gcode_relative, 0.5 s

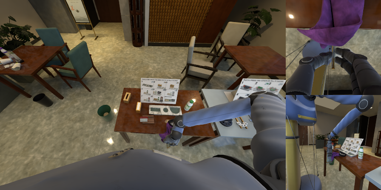R 319 -230 771, -4 -3 -100, -3 -100 3, 3, tips 0 -12 176, 15 13 178, -15 13 177. Base. Camera 129 -1 1743, 59 5 -80, 8 -100 0

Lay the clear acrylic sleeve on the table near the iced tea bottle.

G91 G1 X-1.2 Y-2.1 Z-21.7 A0.5 B0.5 C1.1 S0.0
